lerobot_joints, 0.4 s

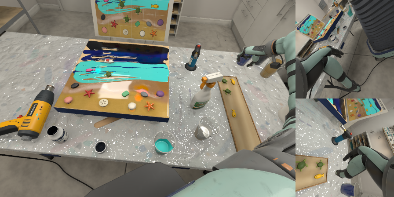R joints 6 61 36 68 98 -89 -34, 392 -688 165, 9 -23 -97, 94 33 1, 22, tips 13 16 104, 13 63 105, 6 36 62. L joints -21 68 21 90 139 -99 -53, 270 517 101, -7 -3 -100, -41 91 0, 81, tips 13 16 100, 18 -95 101, 3 -95 102. Torso joints 256. Base. Head -25 50. Camera 116 -33 611, 49 -27 -83, -42 -91 5
{"right_j1.pos": 5.8, "right_j2.pos": 60.7, "right_j3.pos": 35.6, "right_j4.pos": 68.4, "right_j5.pos": 98.0, "right_j6.pos": -88.6, "right_j7.pos": -33.9, "right_grip.pos": 27, "right_thumb_x.pos": 12.7, "right_thumb_y.pos": 15.7, "right_thumb_z.pos": 104.4, "right_index_x.pos": 12.8, "right_index_y.pos": 63.3, "right_index_z.pos": 105.1, "right_middle_x.pos": 5.5, "right_middle_y.pos": 36.4, "right_middle_z.pos": 62.5, "left_j1.pos": -20.9, "left_j2.pos": 67.7, "left_j3.pos": 21.2, "left_j4.pos": 90.2, "left_j5.pos": 139.4, "left_j6.pos": -98.8, "left_j7.pos": -52.7, "left_grip.pos": 100, "left_thumb_x.pos": 13.1, "left_thumb_y.pos": 16.2, "left_thumb_z.pos": 100.1, "left_index_x.pos": 17.7, "left_index_y.pos": -95.1, "left_index_z.pos": 101.0, "left_middle_x.pos": 3.4, "left_middle_y.pos": -95.1, "left_middle_z.pos": 102.5, "t1.pos": 256.1, "forward.pos": 0.0, "left.pos": 0.0, "turn_left.pos": 0.0, "pan.pos": -24.9, "tilt.pos": 50.1}

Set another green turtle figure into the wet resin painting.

{"right_j1.pos": 11.4, "right_j2.pos": 53.8, "right_j3.pos": 31.7, "right_j4.pos": 57.8, "right_j5.pos": 91.2, "right_j6.pos": -80.0, "right_j7.pos": -49.3, "right_grip.pos": 27, "right_thumb_x.pos": 12.8, "right_thumb_y.pos": 15.8, "right_thumb_z.pos": 104.5, "right_index_x.pos": 12.9, "right_index_y.pos": 63.6, "right_index_z.pos": 105.0, "right_middle_x.pos": 5.5, "right_middle_y.pos": 36.4, "right_middle_z.pos": 62.6, "left_j1.pos": -20.9, "left_j2.pos": 67.7, "left_j3.pos": 21.2, "left_j4.pos": 90.2, "left_j5.pos": 139.4, "left_j6.pos": -98.8, "left_j7.pos": -52.7, "left_grip.pos": 100, "left_thumb_x.pos": 12.8, "left_thumb_y.pos": 16.7, "left_thumb_z.pos": 99.8, "left_index_x.pos": 18.1, "left_index_y.pos": -95.0, "left_index_z.pos": 101.4, "left_middle_x.pos": 3.4, "left_middle_y.pos": -95.2, "left_middle_z.pos": 102.4, "t1.pos": 256.1, "forward.pos": 0.0, "left.pos": 0.1, "turn_left.pos": 0.0, "pan.pos": -24.8, "tilt.pos": 50.0}
